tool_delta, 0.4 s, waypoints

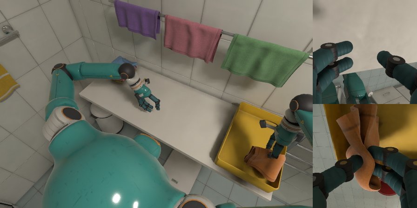R 420 658 262, -4 97 -23, 52 21 83, 4, tips 0 -11 144, 12 11 146, -12 10 146. L -31 715 525, 46 87 -19, 80 -49 -35, 30, tips 0 24 146, 12 -23 147, -12 -23 147. Base. Camera 1667, -2 79 61, 100 2 0

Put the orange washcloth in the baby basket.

R507552582513499499496t500511495i500489496m500490496 L500500500500500500499t500500500i500500500m500500500 B500500500
